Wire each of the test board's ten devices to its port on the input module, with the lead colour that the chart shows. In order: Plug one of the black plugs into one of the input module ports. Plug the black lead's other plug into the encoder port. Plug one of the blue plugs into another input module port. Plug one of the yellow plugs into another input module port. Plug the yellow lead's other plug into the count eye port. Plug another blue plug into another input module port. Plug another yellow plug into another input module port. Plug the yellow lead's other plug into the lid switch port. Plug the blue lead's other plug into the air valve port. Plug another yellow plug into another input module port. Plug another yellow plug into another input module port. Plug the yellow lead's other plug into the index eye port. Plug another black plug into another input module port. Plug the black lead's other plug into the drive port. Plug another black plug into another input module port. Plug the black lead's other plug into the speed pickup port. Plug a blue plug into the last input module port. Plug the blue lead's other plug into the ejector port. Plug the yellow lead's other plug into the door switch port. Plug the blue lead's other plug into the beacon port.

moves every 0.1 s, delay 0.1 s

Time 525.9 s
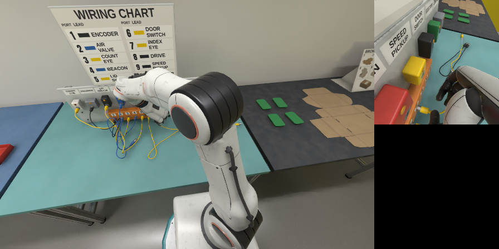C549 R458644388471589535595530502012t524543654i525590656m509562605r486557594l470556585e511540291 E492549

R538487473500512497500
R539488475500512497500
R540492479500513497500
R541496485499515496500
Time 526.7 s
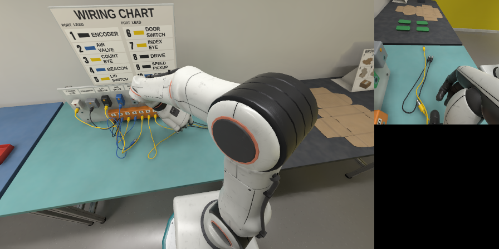C548 R492636378495590542589523461012t524543654i525590656m509562605r486557594l470556585e522532284 E492549

R538504501499516497500
R537504501499516497500
R538503500498517497500
R540501501498517497500
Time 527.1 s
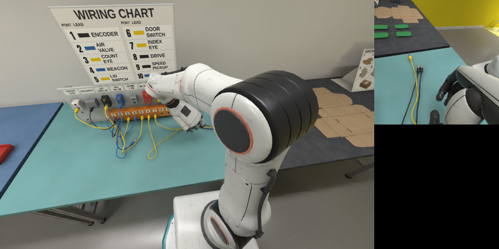C548 R509638378507591540578520441012t524543654i525590656m509562605r486557594l470556585e523533287 E492549

R539502502499517497500
R539504503499517498500
R541504503498516498500
R543503504498516498500
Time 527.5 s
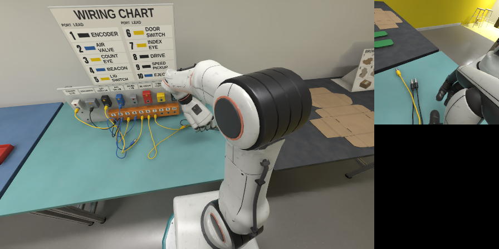C548 R526639379519592535561517422012t524543654i525590656m509562605r486557594l470556585e525534293 E492549

R543505508499515498500
R543509512499514498500
R542510514499513498500
R541509516499513498500
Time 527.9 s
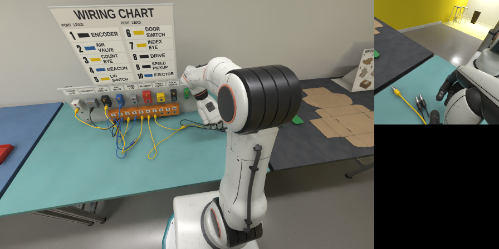C548 R546642383527592527542513410012t524543654i525590656m509562605r486557594l470556585e528537303 E492549

R541510515499512499500
R541512514499512499500
R542512513499512499500
R541510512499512499500
